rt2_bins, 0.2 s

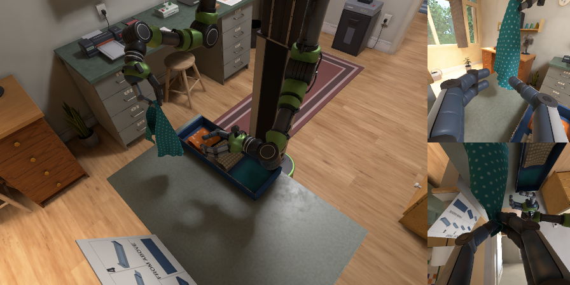R 577 14 385, 1 71 -71, -100 -2 -4, 0, tips 0 -6 146, 12 4 147, -12 4 148. L 502 162 233, 69 -72 -7, -72 -69 -4, 32, tips 0 25 146, 12 -23 147, -12 -24 146. Base. Camera 848 657 950, -39 -51 -77, -74 67 -7

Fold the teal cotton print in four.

0 122 133 129 127 129 152 255 128 128 128 128 128 128 128 128 128 128 128 128 128 128 128 190 128 128 128 128 128 128 128 128 128 128 128 128
